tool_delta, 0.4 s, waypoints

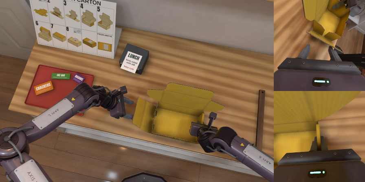R 292 1099 207, 10 87 49, 98 0 -22, 9. L -24 1039 259, 64 77 -7, 15 -22 -96, 65. Base. Camera 2023, 0 95 32, 100 0 0

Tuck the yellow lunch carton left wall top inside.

R499500501500500499497 L554521508522486470500 B500500500
